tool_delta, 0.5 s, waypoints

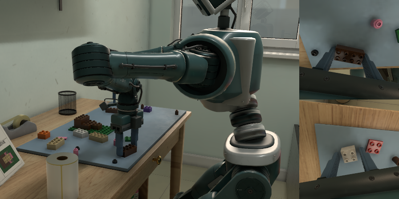R -130 418 1674, 0 100 0, 100 0 -2, 48. L -59 419 1058, 0 100 0, 58 0 82, 63. Base. Camera 449, 1 23 97, 100 -4 0

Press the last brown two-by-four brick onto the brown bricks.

R500500500 L519506458500500498490 B500500500
